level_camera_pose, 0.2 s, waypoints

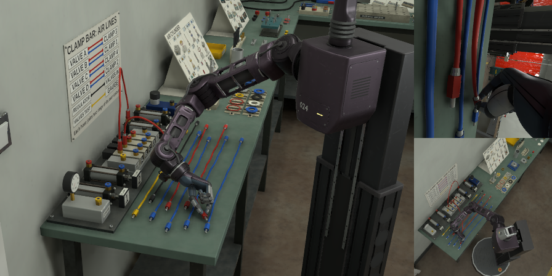R 19 903 1341, 18 67 -72, 96 3 27, 0, tips 11 33 103, 14 48 104, 5 37 60, -8 34 53, -17 33 48. Base. Camera 924, 1 45 89, 100 -3 0
R505726585518567428596503527000t500500500i500500500m500500500r500500500l500500500 B500500500

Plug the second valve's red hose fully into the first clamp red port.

R505724585518567428596503527001t507535477i508466476m500500498r500500498l500500499
